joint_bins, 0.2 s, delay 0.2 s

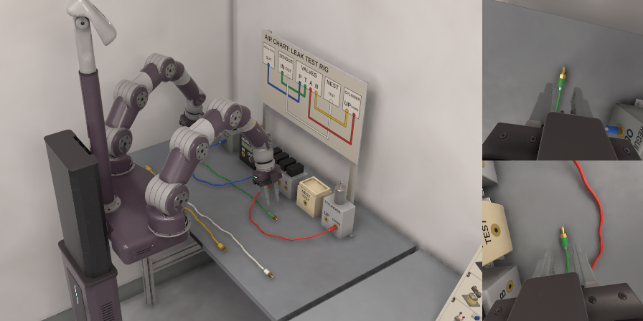R joints -17 40 24 78 -22 43 121, 504 -114 73, 3 -26 -96, -100 -6 -1, 32. L joints 22 42 21 80 -25 34 90, 486 417 73, 1 26 -97, 100 1 1, 32. Torso joints 759. Base. Camera -612 -1555 1438, 47 69 -55, 83 -56 0

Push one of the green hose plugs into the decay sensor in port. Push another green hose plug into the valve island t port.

129 137 130 123 129 124 130 86 128 136 130 122 125 125 136 87 128 128 128 128
